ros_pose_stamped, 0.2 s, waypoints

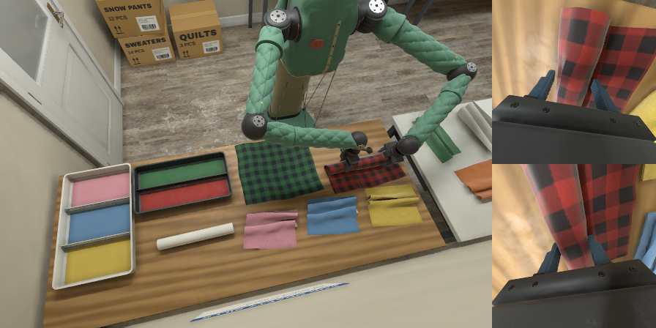R 701 26 37, 16 0 -99, 99 0 16, 51. L 702 246 43, -19 1 -98, 98 1 -19, 70. Base. Camera 1164 -614 1272, -42 9 -90, 20 98 1
right_pose: {position: {x: 0.7013, y: 0.0264, z: 0.0369}, orientation: {x: 0.703, y: 0.706, z: 0.058, w: 0.056}}
right_gripper: {position: 0.0512}
left_pose: {position: {x: 0.7019, y: 0.2459, z: 0.0429}, orientation: {x: -0.699, y: -0.708, z: 0.066, w: 0.071}}
left_gripper: {position: 0.0696}
base: {forward: 0.0000, left: 0.0000, turn_left: 0.000}

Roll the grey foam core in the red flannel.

right_pose: {position: {x: 0.7082, y: 0.0269, z: 0.0364}, orientation: {x: 0.705, y: 0.708, z: -0.033, w: -0.034}}
right_gripper: {position: 0.0466}
left_pose: {position: {x: 0.7034, y: 0.2469, z: 0.0421}, orientation: {x: -0.702, y: -0.711, z: -0.028, w: -0.025}}
base: {forward: 0.0002, left: 0.0007, turn_left: 0.000}
